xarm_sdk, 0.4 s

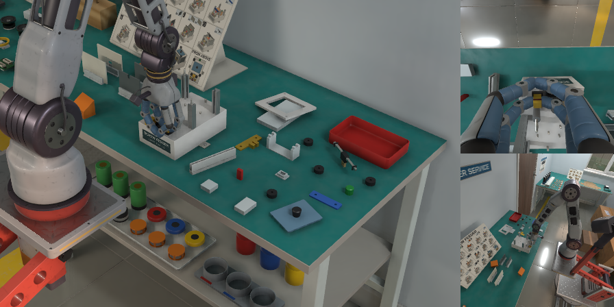R 647 7 80, 3 0 -100, 0 100 0, 0, tips 18 -7 143, 18 2 141, -18 11 144, -18 -11 144. Base. Camera -389 -1053 1100, 62 51 -59, 64 -76 2
arm.set_servo_cartesian([646.6, 7.2, 80.3, 179.9, 1.5, 180.0])
arm.set_gripper_position(0)
arm.move_thumb(18.4, -7.1, 142.6)
arm.move_index(18.4, 2.2, 140.8)
arm.move_middle(-18.4, 11.4, 144.0)
arm.move_ring(-18.4, -11.4, 144.0)
base.move(0.0, 0.0, 0.0)

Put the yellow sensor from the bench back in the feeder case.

arm.set_servo_cartesian([646.6, 7.1, 78.5, 179.9, 0.9, 180.0])
arm.set_gripper_position(43)
arm.move_thumb(18.4, -16.3, 146.6)
arm.move_index(18.4, 16.3, 145.9)
arm.move_middle(-18.4, 15.5, 146.2)
arm.move_ring(-18.4, -15.5, 146.2)
base.move(0.0, 0.3, 0.0)
